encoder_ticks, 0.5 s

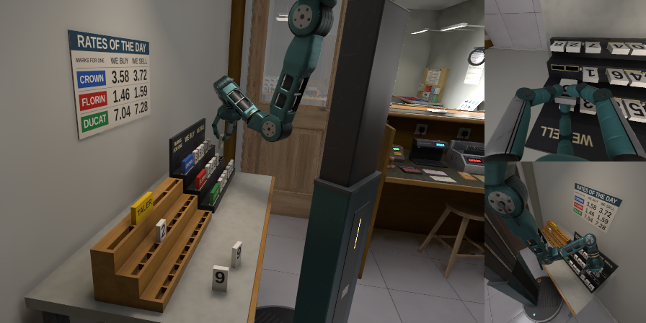R joints -4 7 115 -45 -102 -101, 465 -55 186, 28 -4 -96, -5 100 -5, 11, tips 0 -12 150, 10 6 150, -16 9 152. Torso joints 844. Base. Camera -436 857 503, 62 -72 -31, -74 -67 7
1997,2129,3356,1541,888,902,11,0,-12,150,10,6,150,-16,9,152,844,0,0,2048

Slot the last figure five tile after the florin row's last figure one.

2001,2110,3269,1555,952,971,0,0,-10,149,4,3,147,-5,3,147,844,0,0,2048
